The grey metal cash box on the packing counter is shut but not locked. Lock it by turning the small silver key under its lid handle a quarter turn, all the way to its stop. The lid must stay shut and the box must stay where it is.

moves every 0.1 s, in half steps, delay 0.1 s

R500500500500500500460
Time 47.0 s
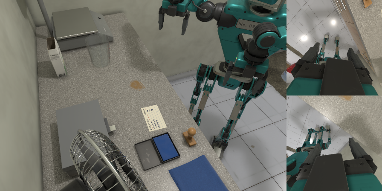C549 R531622456500600500409500542094e515586526 L588638383500600500409500542094e661585374

R493508490494502500460
R480518475486506500460
R465530458479510499460
R455538443473514499460e474560492
R450542433469518498463e480556495
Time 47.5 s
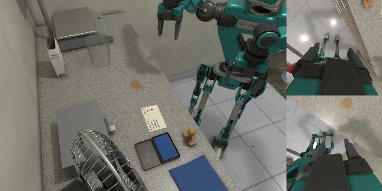C549 R524628447500599485412507548056e510596525 L588638383500600500409500542094e661585374

R449540432467518497500e493536504
R447540433469518498500
R447540433470520497500
R449536432470520494500
R449534432470522494500
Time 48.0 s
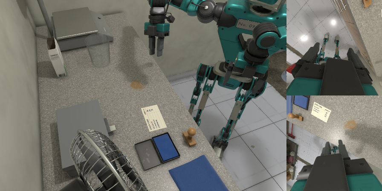C549 R511638430499592460422524557028e509602525 L588638383500600500409500542094e661585374

R449532432472524492500
R450532433474524492500
R450532433474526492500
R452528432476526491500
R451526429477528489500
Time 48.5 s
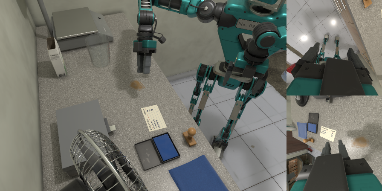C549 R497647412495579439438545565028e505610519 L588638383500600500409500542094e661585374

R450528425479528491500
R447530422479528491500
R443534421479530491500
R443538421480530492500
R446542421481528493500
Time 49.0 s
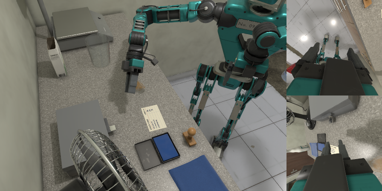C549 R482657389483566427463565567028e502633501 L588638383500600500409500542094e661585374

R451540423482524496500
R457536435484518496500
R469528451489512497500
R479520467493508499500
R485514481494506500500
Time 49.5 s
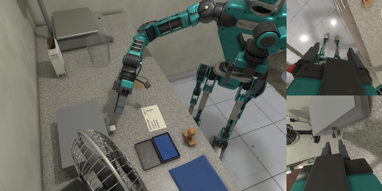C549 R472666372474558423476574563028e504645486 L588638383500600500409500542094e661585374

R490508490
R496504496
hold
hold
R499502499
R495510490
